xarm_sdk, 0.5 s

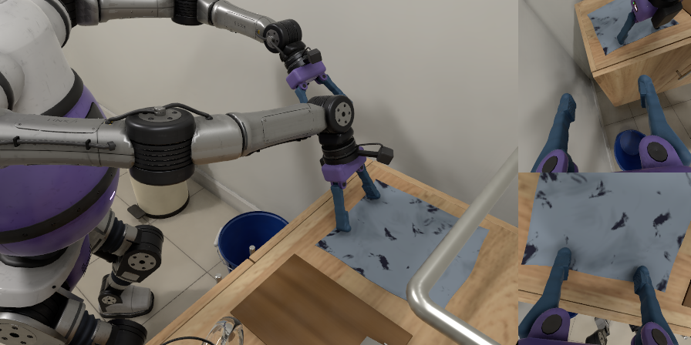R 707 -163 816, 31 -27 -91, -66 -75 0, 100. L 679 69 898, 48 -60 -64, -78 -63 0, 100. Camera 519 -758 1429, -1 76 -65, 100 -2 -4
right.set_servo_cartesian([707.4, -162.6, 816.5, -179.9, -24.1, -41.6])
right.set_gripper_position(850)
left.set_servo_cartesian([678.6, 69.3, 897.8, -179.9, -50.0, -51.2])
left.set_gripper_position(850)

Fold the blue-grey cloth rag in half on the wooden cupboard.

right.set_servo_cartesian([687.1, -159.1, 809.5, -179.8, -23.8, -36.3])
left.set_servo_cartesian([680.3, 69.0, 896.4, -180.0, -49.9, -51.1])
